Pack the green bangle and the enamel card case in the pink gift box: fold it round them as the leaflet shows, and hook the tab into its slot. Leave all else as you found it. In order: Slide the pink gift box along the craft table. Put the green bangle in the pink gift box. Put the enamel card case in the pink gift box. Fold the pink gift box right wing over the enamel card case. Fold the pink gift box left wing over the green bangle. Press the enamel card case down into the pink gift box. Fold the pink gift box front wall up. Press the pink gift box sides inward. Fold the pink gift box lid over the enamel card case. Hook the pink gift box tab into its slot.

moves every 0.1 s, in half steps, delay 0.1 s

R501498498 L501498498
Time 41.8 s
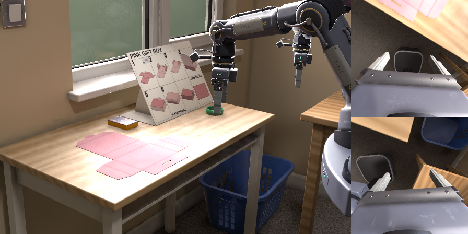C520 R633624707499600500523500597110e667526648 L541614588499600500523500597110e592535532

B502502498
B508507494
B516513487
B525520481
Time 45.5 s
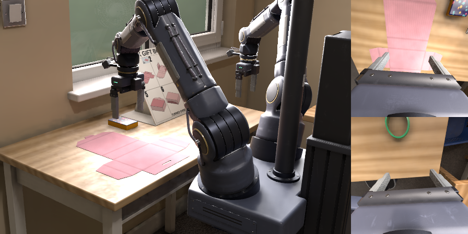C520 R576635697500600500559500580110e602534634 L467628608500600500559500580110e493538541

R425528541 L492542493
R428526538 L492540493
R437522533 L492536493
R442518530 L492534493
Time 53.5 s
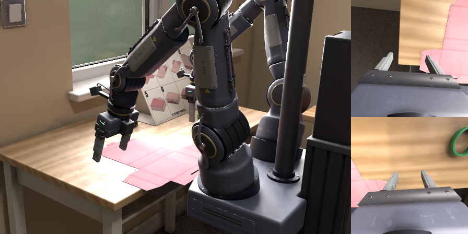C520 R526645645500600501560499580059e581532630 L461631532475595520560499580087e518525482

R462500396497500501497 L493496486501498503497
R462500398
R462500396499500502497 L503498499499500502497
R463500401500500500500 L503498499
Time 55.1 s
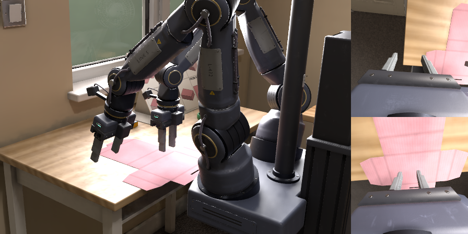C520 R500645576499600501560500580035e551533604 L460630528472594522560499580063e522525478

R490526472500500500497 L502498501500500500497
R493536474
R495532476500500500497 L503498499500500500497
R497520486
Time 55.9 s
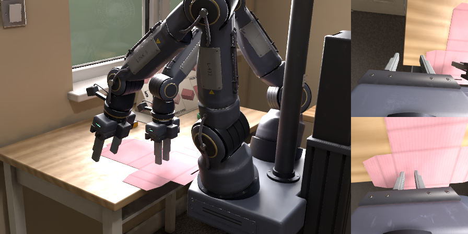C520 R497653568499600501560500580023e542537598 L459630528473594521560499580057e521525479

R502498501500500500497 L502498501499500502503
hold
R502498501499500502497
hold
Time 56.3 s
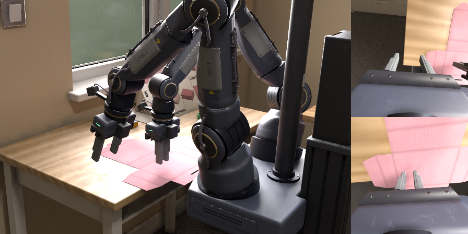C520 R497653568500600501560500580017e542537598 L459630528472594521560500580057e521525479

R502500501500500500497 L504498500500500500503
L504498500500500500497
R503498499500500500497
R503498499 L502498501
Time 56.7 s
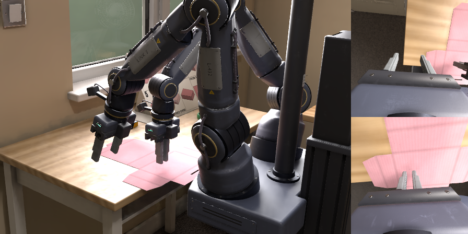C520 R497653568500600501560500580011e542537598 L459630528472594521560500580060e521525479

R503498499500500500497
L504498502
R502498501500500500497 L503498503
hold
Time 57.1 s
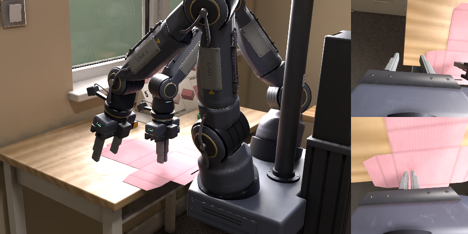C520 R497653568500600501560500580000e542537598 L460630529472594521560500580057e521525479

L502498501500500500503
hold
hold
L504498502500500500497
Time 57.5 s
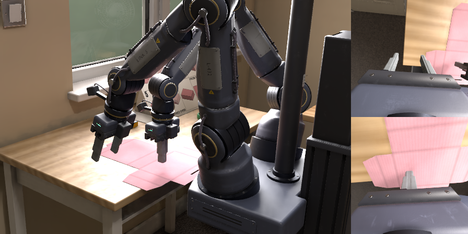C520 R497653568500600501560500580000e542537598 L460630529472594521560500580060e521525479

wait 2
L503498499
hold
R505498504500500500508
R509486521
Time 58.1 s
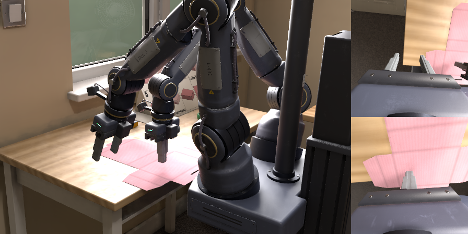C520 R497653568500600501560500580000e542537598 L460630529473594521560500580057e521525479

R515472538499500502511
R516462550
R519462553500500500500 L504498502500500500503
R520476551
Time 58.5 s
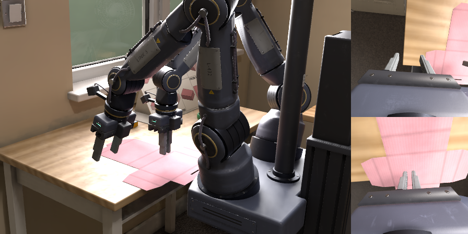C520 R499647576499600500560501580011e548534603 L460630529473594521560500580057e521525479

R521492550
R522500552 L503498499500500500497
R523502559500500500504
R527500565
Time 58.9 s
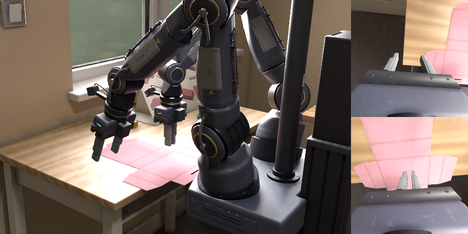C520 R503645587499600500560500580011e554532609 L460630529473594521560499580060e521525479

R532498571500500500505
R534498576 L502498501
R535500583
R537500590
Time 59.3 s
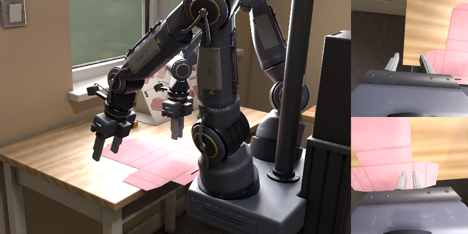C520 R509645602499600500560501580016e561531616 L460630529473594521560499580057e521525479

R536500592502500501504
R538502598 L503498499499500502503
R539504600
R541504601
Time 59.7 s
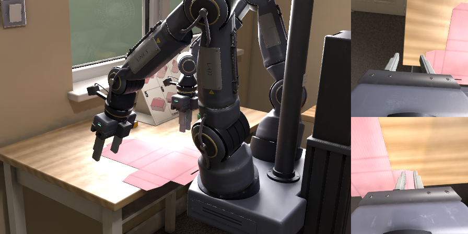C520 R516646621499600500559500580020e570530623 L460630529472594521560500580057e521525479

R542504604500500500504
R543504602 L502500501502500501497
R541502601
R540500603
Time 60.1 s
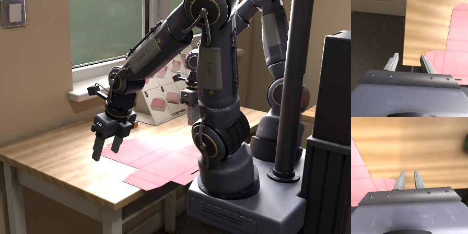C520 R525647642499600500559501581024e577532629 L460630529472594521560500580060e521525479

R537498599501500498504 L501498498
R536498597
R535500594
R535502590
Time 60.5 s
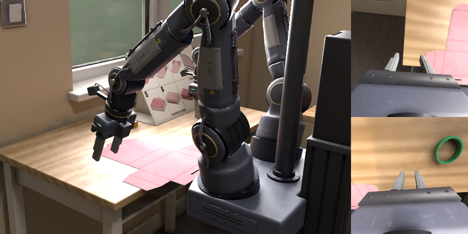C520 R532647663500600500559500580028e582534634 L460630529472594522560499580057e521525479

R533502585502500501503 L503498499500500500503
R532502580
R531500577e512522529
R528500570 L501500498500500500497
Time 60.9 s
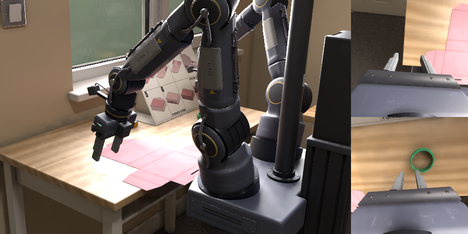C520 R538648680499600500559500581031e584538640 L460630529472594521560499580060e522525478

R526500563
R524500553
R521500545500500500505
R513500527
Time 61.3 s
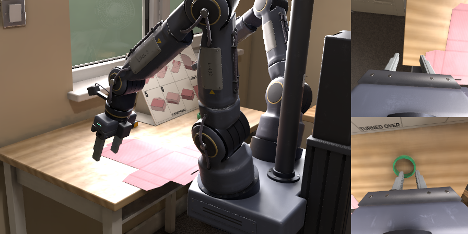C520 R543648693499600500559500581031e585542645 L460630529472594521560499580057e522525479

hold
hold
L501500498500500500503
R500498500502500501497
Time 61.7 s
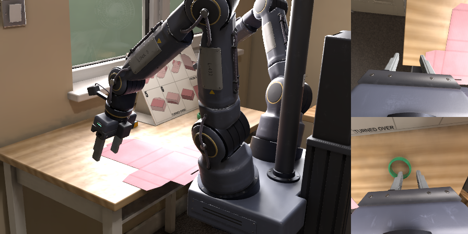C520 R544648695499600500559500581036e585544647 L460630529472594521560499580057e522525479

hold
hold
L503498499500500500497
hold
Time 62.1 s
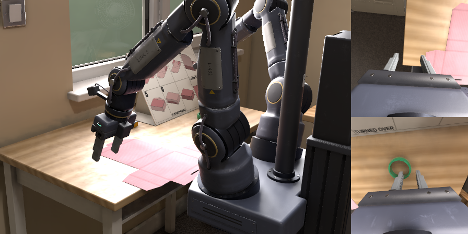C520 R544648695499600500559500581033e585544646 L460630529472594521560500580060e521525479

R501500498
R501506498
R502516501500500500497
R501524503500500500507
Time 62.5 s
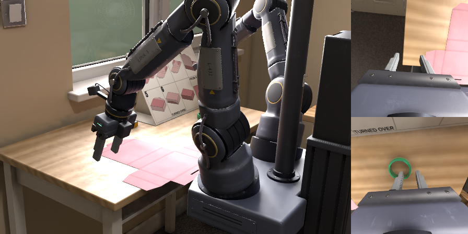C520 R544649695499600501559500581030e585544647 L460630529472594521560500580056e522525479

R501526503
R501528503
R502528501 L501500498500500500503
R500526500
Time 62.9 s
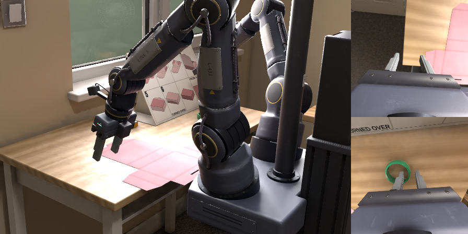C520 R544655696499600500559500581030e584546649 L460630529472594521560500580056e522525479

R500520500500500500503
R500510500
R501504498500500500494 L501498498500500500497
hold
